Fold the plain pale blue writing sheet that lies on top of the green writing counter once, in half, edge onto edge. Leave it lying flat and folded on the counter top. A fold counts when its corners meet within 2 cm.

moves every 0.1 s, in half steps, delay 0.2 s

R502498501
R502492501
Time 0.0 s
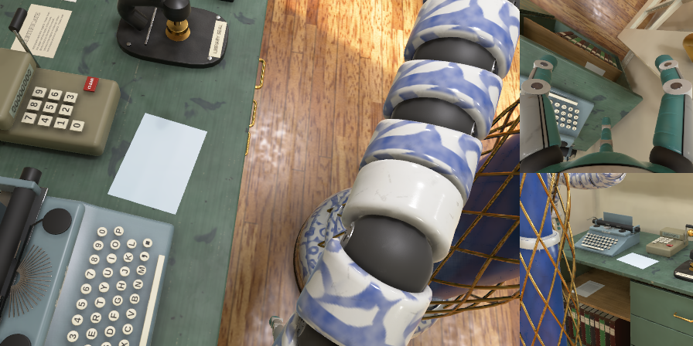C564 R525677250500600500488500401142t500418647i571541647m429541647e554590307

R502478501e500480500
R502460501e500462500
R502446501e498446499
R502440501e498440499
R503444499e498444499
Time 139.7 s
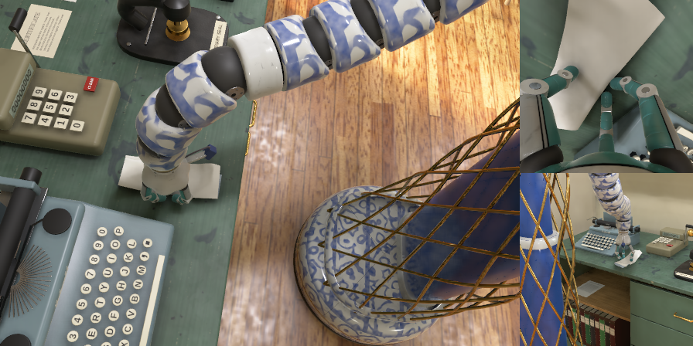C564 R479718338500600499495499400040t500447647i513507647m487508646e538624362

Rt500517500
hold
hold
hold
hold
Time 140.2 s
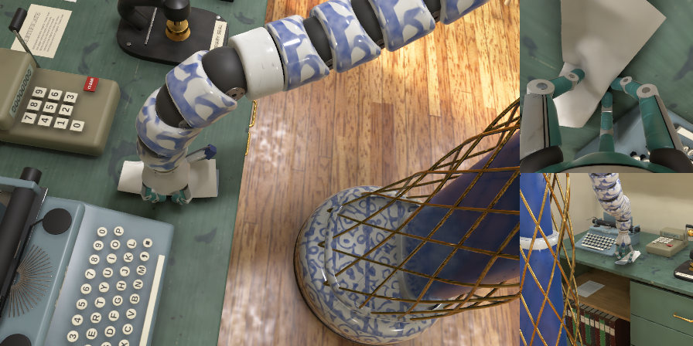C564 R479718338500600499495499400033t500458647i513508647m487509646e538624362

hold
hold
hold
Rt500488499
hold
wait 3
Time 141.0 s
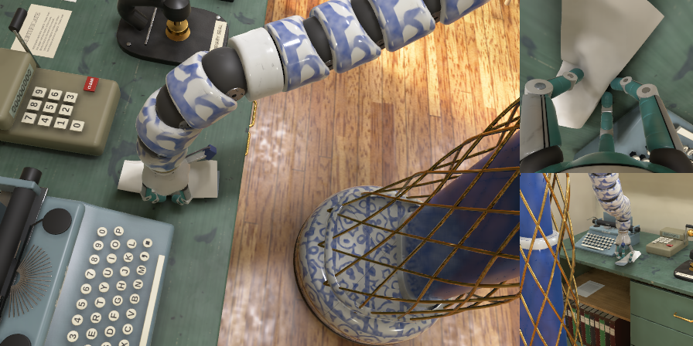C564 R479718338500600499496499400038t500450646i513508646m487508646e538624361

hold
Ri500499501
Ri501499501
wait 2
R502496501
R502488501
R502480501i502499500
R501474503502502501500i500500499
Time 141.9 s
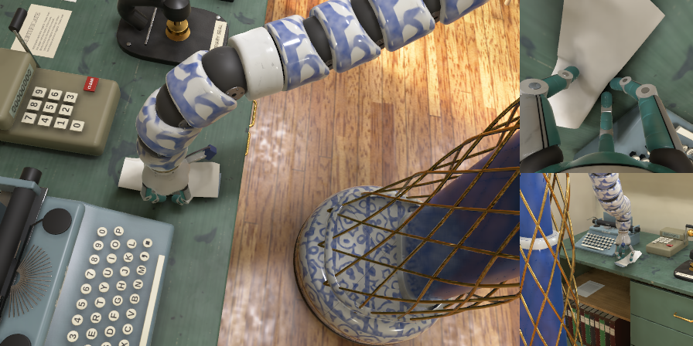C564 R479718338500600499495498400039t500448646i514507647m487508646e538624362

R500480512503504499500
R498488520503506499500i499501500
R496500523503506499500
R497510521503504499500
R499518513
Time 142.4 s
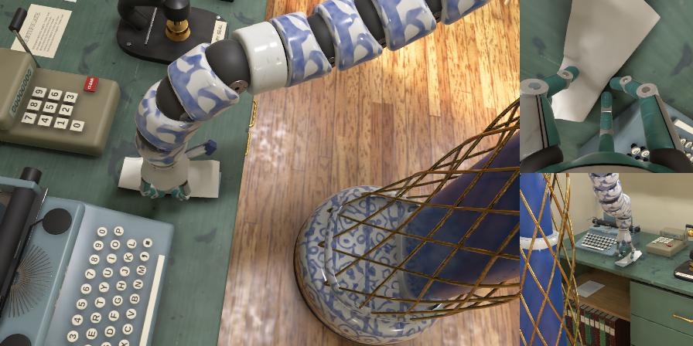C564 R479714340499600500493499400039t500448646i514507647m487508646e538624364

R500522507503502499500
R502518501
R501514498
hold
hold
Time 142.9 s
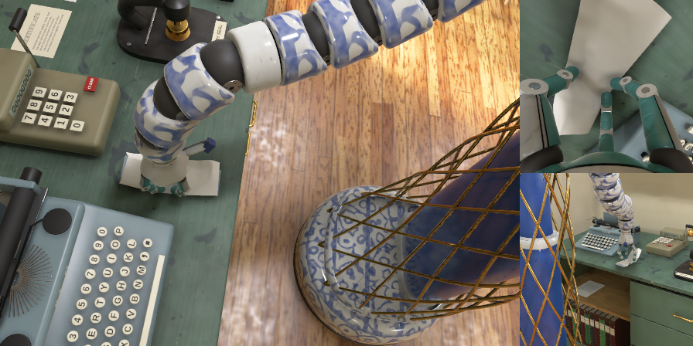C564 R479718342500600501491501400039t500448646i513508647m487508646e537624363

hold
hold
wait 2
R500502504500504500500
R500502509500514500500
R497502517501526503500m500500501
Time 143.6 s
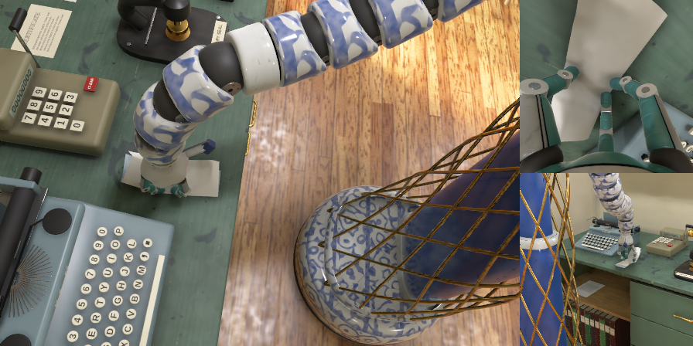C564 R479718342500600501491501400039t500448646i513507646m487507646e537624363

R495502525501538503500
R496502532502546501500
R495502534500550500500
R494502535500550500500
R495502536500552500500
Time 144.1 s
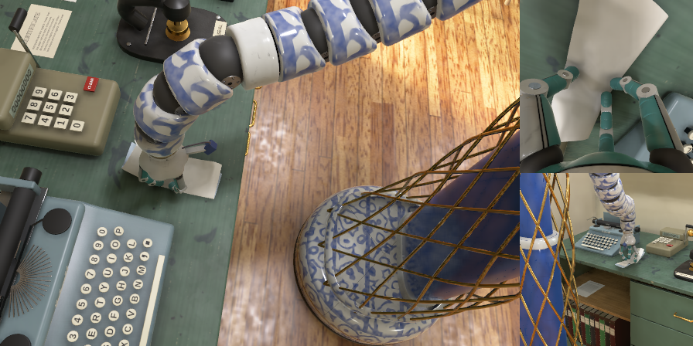C564 R478718346500600501471501404039t500448646i513507646m487508646e537624365

R495502536500552500500
R495502536500552500500
R494502538500552500500
R496502539500552500500
R496502539500552500500
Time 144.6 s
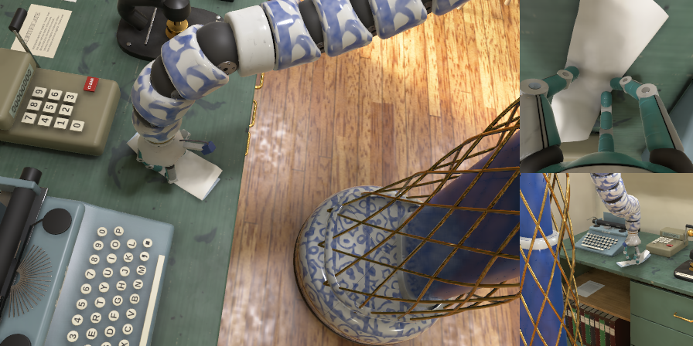C564 R476718354500600501437501422039t500448646i513507646m487507646e536625371

R498502540500552500500
R498504540500552500500
R500504541501552498500
R500504541501552498500
R500504541503552499500
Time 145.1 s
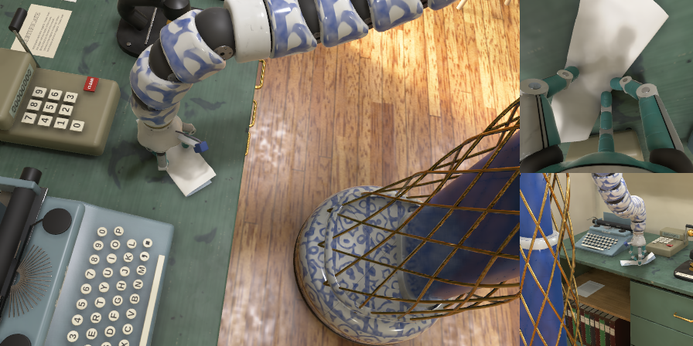C564 R475718362500600500414500448038t500448646i514507647m487507646e535625377

R500504544502552501500
R501504542500552500500
R503504543500552500500
R503504543500552500500
R503504543501554498500
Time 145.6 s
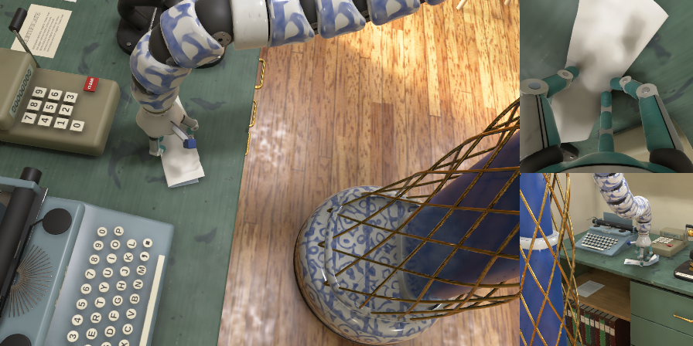C564 R474718369500600500403500478038t500448646i514507646m487507646e535626381

R503504543501554498500
R503504543501552498500
R503504543500552500500
R503504543500552500500
R502504540500552500500
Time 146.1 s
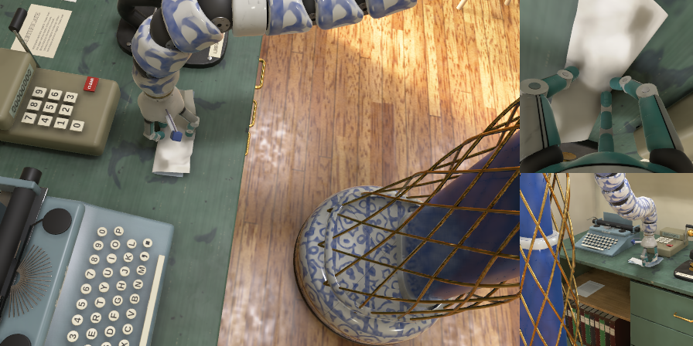C564 R474718378501600500401501516038t500448646i514507646m488507646e536627387

R501504542500552500500
R501502542502552501500
R504502541502552501500i499503501
R504502541502554501500i499505501
R502502540500554500500i499503501
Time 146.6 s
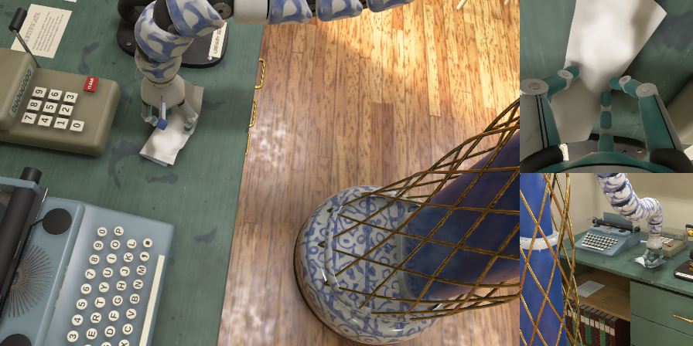C564 R474718386501600500413501549037t500448646i514506646m488506646e537628393

R502502540500552500500i500502501
R504502541500552500500
R504502541500552500500
R505502540500552500500i500501500
R505502540500552500500
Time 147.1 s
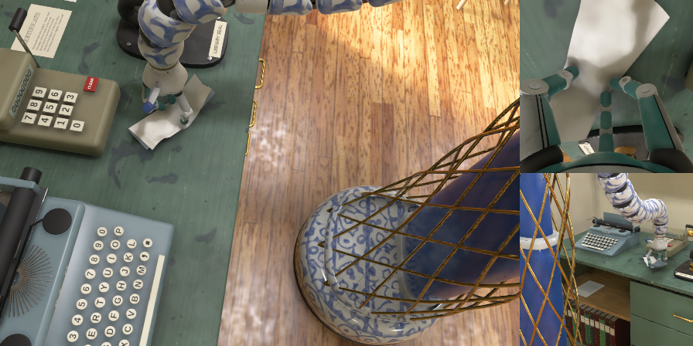C564 R475718394501600499435501576038t500448646i513507646m487506646e538628398

R506502538500552500500
R507502536500552500500
R505504535500552500500
R506504533500552500500
R507504536501552498500
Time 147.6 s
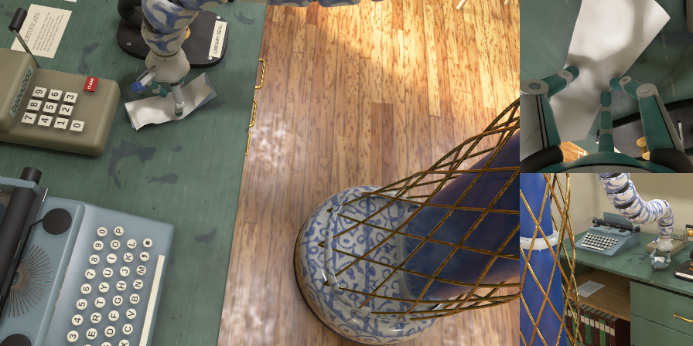C564 R475718402500600499466501594037t500448646i513507646m488506646e539629403

R508504539501554498500
R506504542500550500500
R506504550500546500500
R504504549500536500500
R504504541500526500500
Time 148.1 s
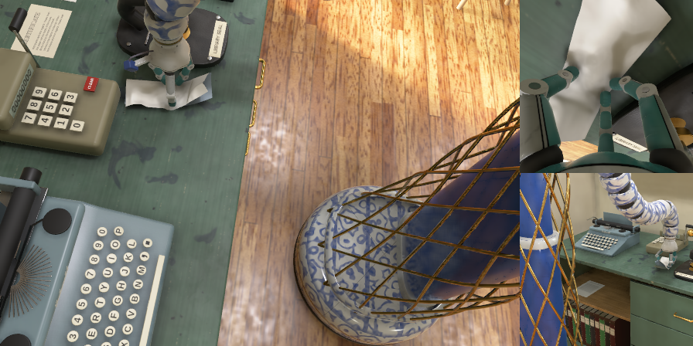C564 R476718410500600499499501600037t500448646i513506646m487506646e539629407

R504504530500518500500
hold
hold
hold
hold
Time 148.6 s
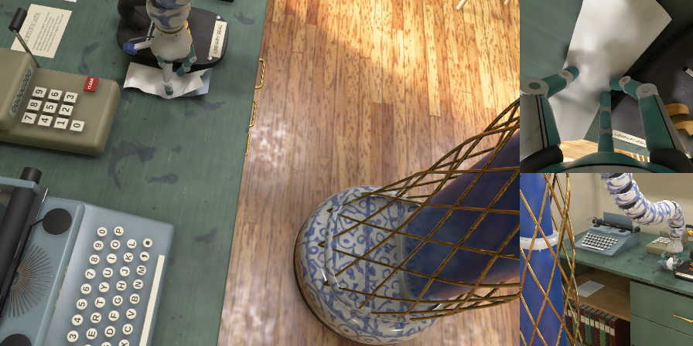C564 R476718415500600499512501599037t500448646i513506646m487505646e539629411

hold
R504496498504500500500
R503486495507500500500
R501474487513500498500
R500464479517500498500
R500464472520500498500
R499466469522500499500
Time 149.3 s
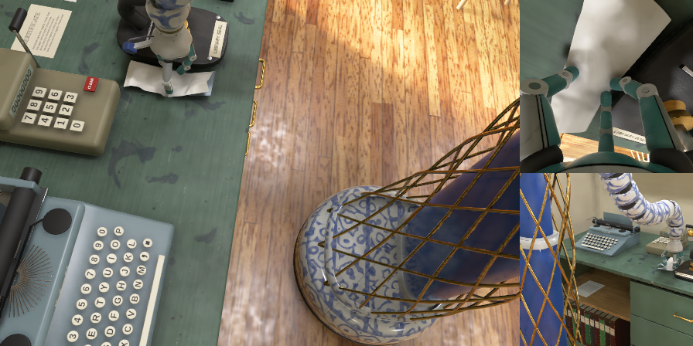C564 R476716415501600503512497599038t500448646i513507646m487507647e540628408

R497476473517500498500
hold
hold
hold
R503498499
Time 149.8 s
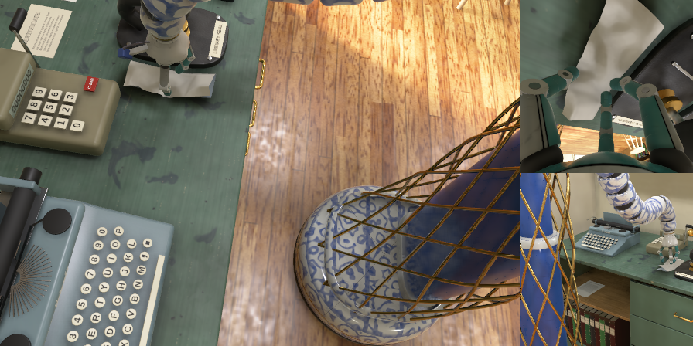C564 R475711411501599514512486598038t500448646i513507646m487507647e539627401

R502496497
R500492493503500499500
R499488490504500500500
hold
R500494496503500499500
hold
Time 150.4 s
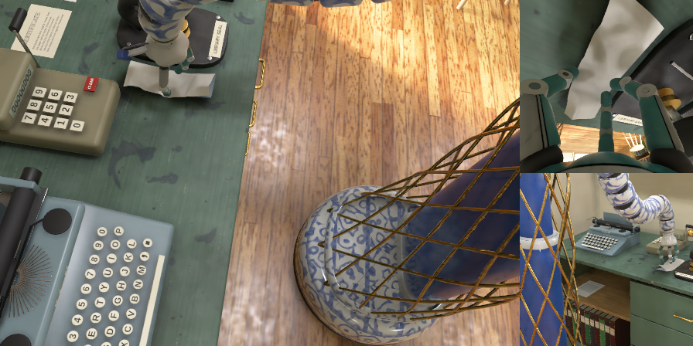C564 R475710410502599515512485598038t500448646i513507646m487507647e539627400

hold
Rt500515501
Rt500512503
Rt500512503
Rt500513501
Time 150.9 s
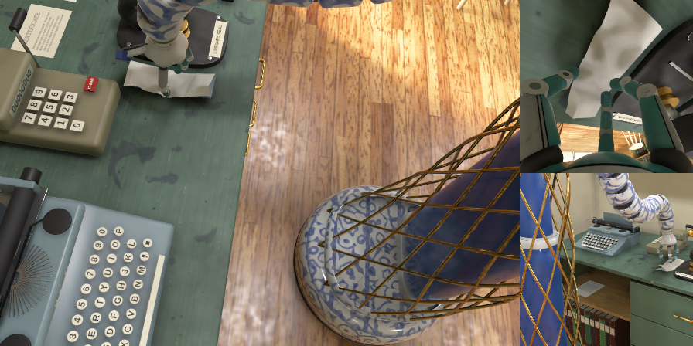C564 R475710410502599516512484598033t500455647i513507646m487507647e538627399

Rt500516500
Rt500517498
Rt500515498
hold
Rt500505499
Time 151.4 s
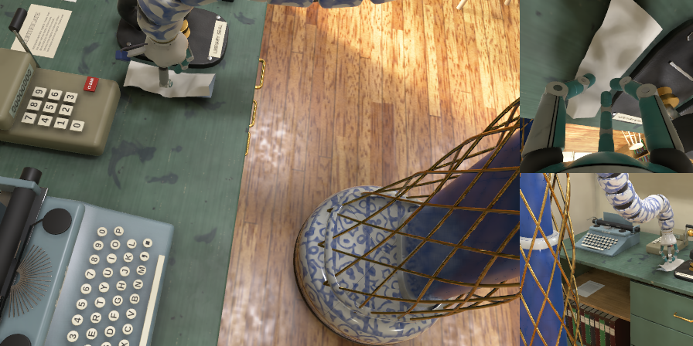C564 R475710410502599516512484598020t500475649i513507646m487507647e538627399

hold
hold
R502498485510500499500
R500498472519500499500
R499500458530500496500
R496500451539500497500
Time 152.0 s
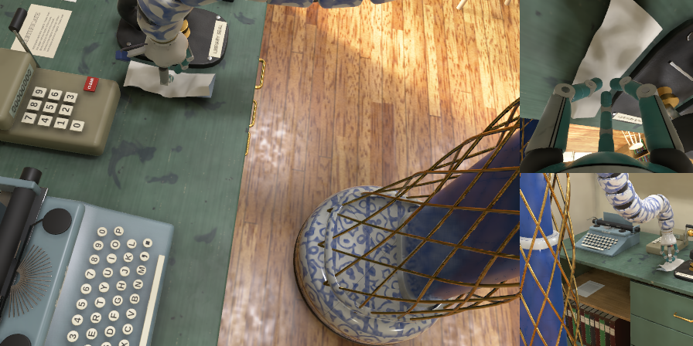C564 R475710409503598518512482598014t500485647i513507646m487507647e538626396

R495498449544500495500
R495498453547500495500
R496498463540500495500
R500500472532498497500e461466411
R505504480525500496500e459464435
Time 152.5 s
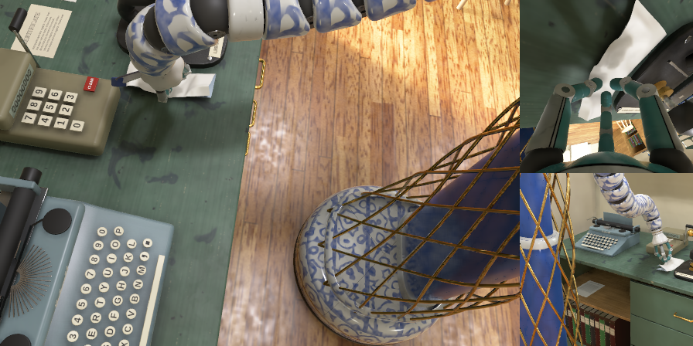C564 R474711401506590543511457589014t500485647i513507646m487507647e531622375

R509506484523500497500e453462450
R499498486519500499500e449452464
Re462460478
R497490494506498501500
hold
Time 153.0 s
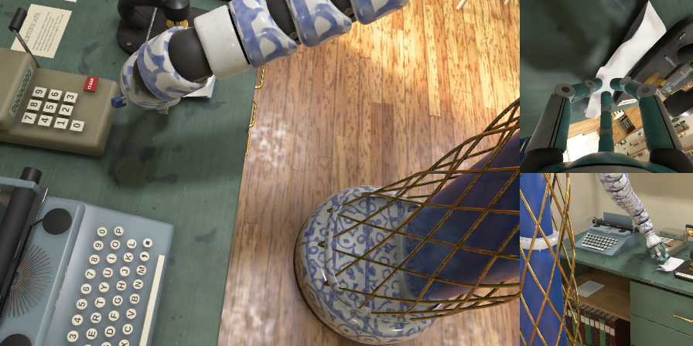C564 R475712398508581558510442581014t500485647i513507646m487507647e523615365

R504498500
R503498499
hold
hold
hold
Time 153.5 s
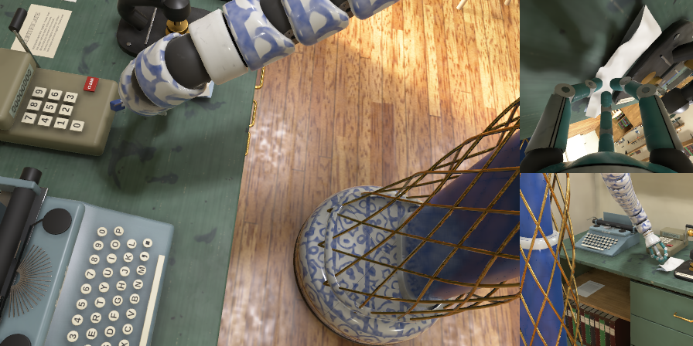C564 R474711398507581559510441580014t500485647i513507646m487507647e523615365

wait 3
R504496498
hold
hold
R501496498500500500500
hold
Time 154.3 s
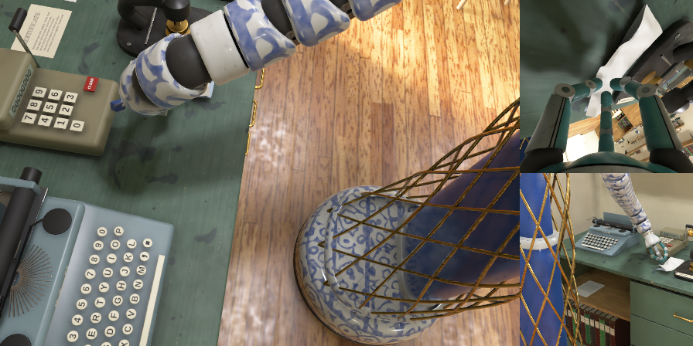C564 R475711398507581559510441580014t500485647i513507646m487507647e524616365

hold
R501498498
hold
Re503508502
R503498499e514524503
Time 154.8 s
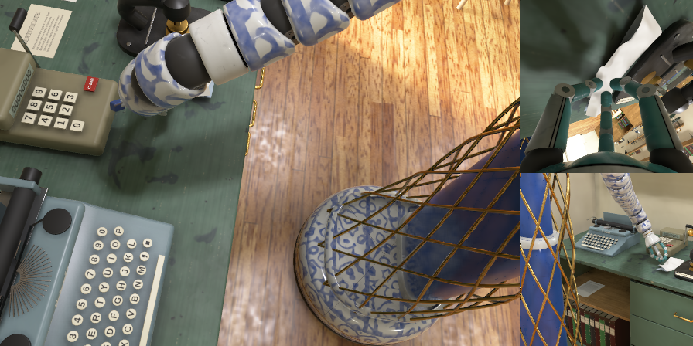C564 R474711398507581559510441580014t500485647i513507646m487507647e523615365

Re523538504
Re524542502
R503498499e522544501
Re521546500
Re519546499
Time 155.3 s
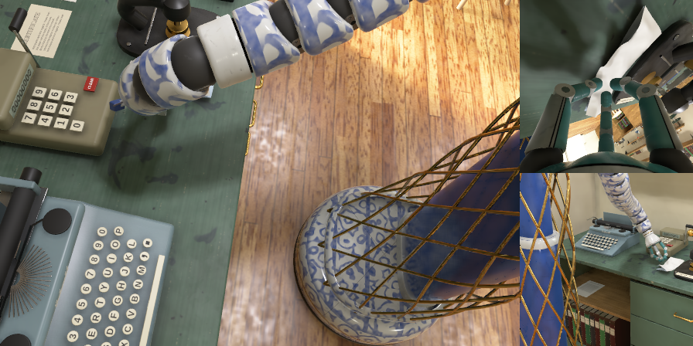C564 R474710397507581558510441580014t500485647i513507646m487507647e528622365

Re515544497
Re513542498
Re508538498
Re505530499
R503500499e505530496
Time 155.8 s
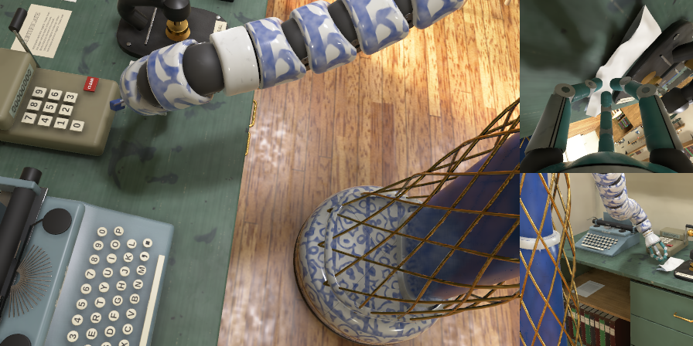C564 R474710397507581558510441580014t500485647i513507646m487507647e532631365

Re505530496
Re503522495
Re501520494
R501500498e503520495
Re503520495
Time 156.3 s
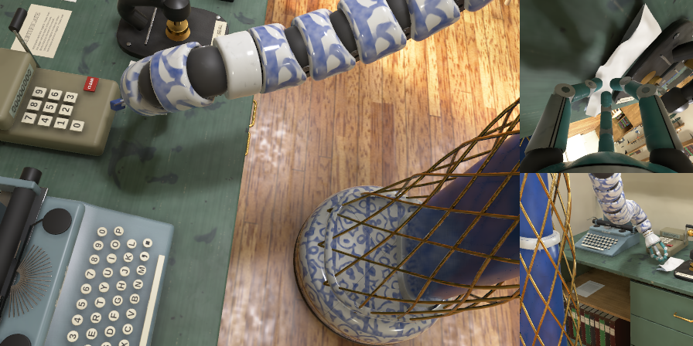C564 R475710398507581559510441580014t500485647i513507646m487507647e532634366

Re503520495
Re505520496
Re505520496
Re505520496
R501500498e504516498
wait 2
R495496497504500500500
R494506499510500499500
R491514500515500497500
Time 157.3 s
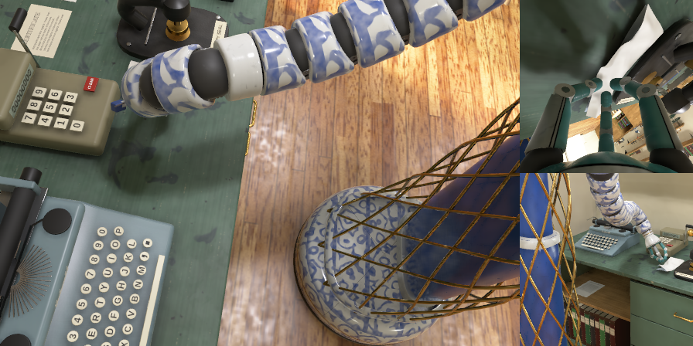C564 R475711398507581559510441580014t500485647i513507646m487507647e532636366

R494516499517500498500
R498516499513500498500
R498514499507498500500e477482480
R504514500e486492492
R500510500
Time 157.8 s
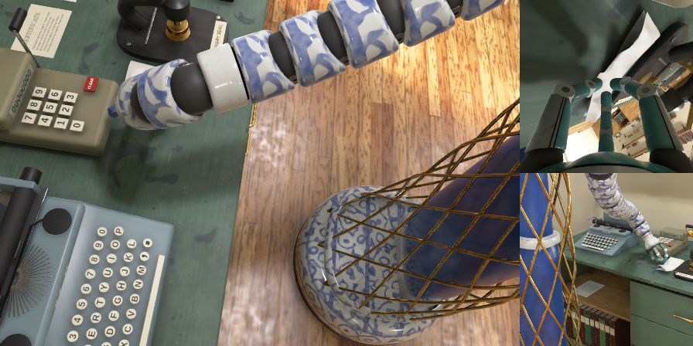C564 R473713398508575566509434575014t500485647i513507646m487507647e526630359

hold
hold
hold
hold
hold
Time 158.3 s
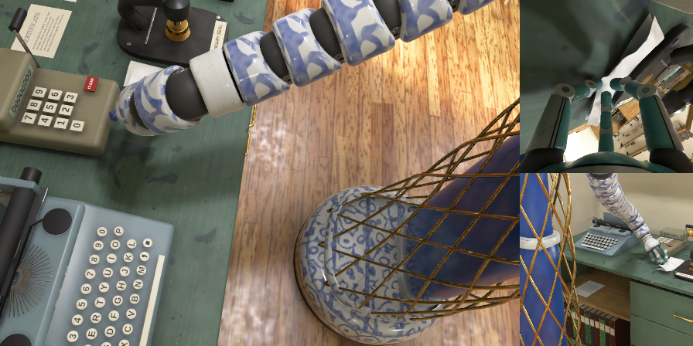C564 R473716398508574567508433574014t500485647i513507646m487507647e524629358

hold
R502498501
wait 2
R502500504
R503500506
R503500511
R504500514
R503500515
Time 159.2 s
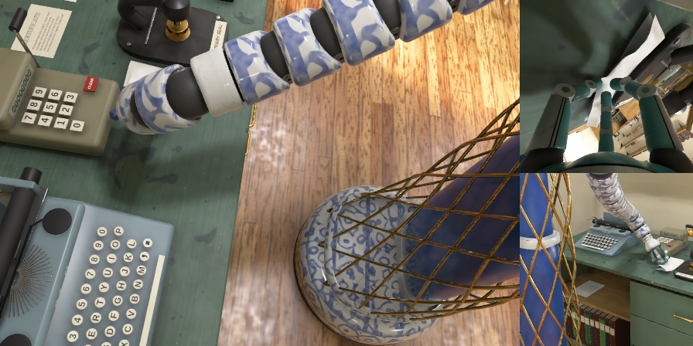C564 R473716399508574566508433574014t500485647i513507646m487507647e525630359

R504498516
R503498518
R503498518
R502498517
R503498515
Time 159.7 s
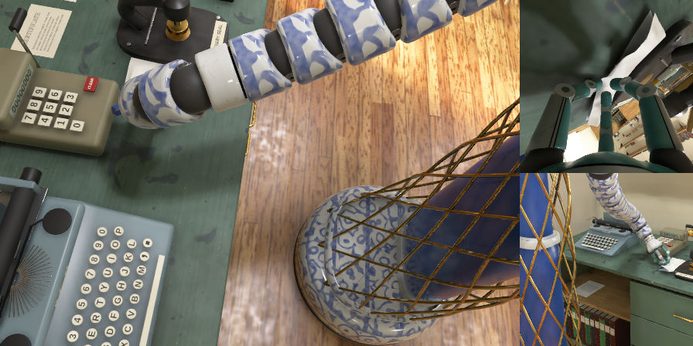C564 R474716403508574566508433574014t500485647i513507646m487507647e526632362

R504500514
R504500514
R505500512
R504500509
hold
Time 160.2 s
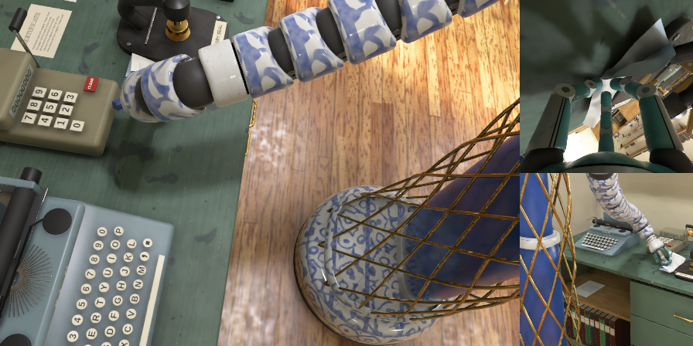C564 R474716406508574566508433574014t500485647i513507646m487507647e527634364

hold
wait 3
R503496502t500490500i508505501m492505500
R502494504t500488500
R501494505t500488500m494504500
R502494504t500490501
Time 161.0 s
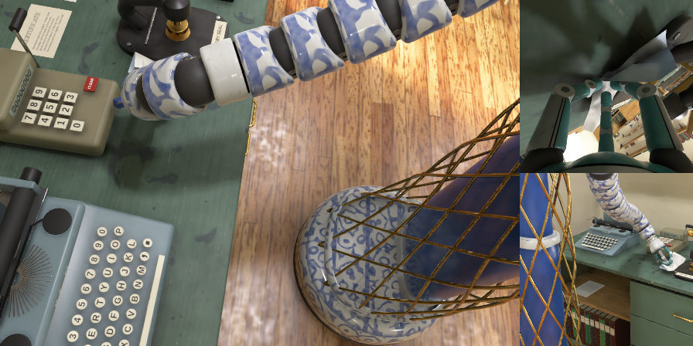C564 R474716407508574566508433574021t500482646i516509647m484509647e528634365

R502494504497500501500t500491502
R501492505495500501500t500492502
R500494507487500502500i498498499m502499499
R501498510477500503500t500501500i493496497m506496497
R503502511468500504500t500508498i488493495m511494495
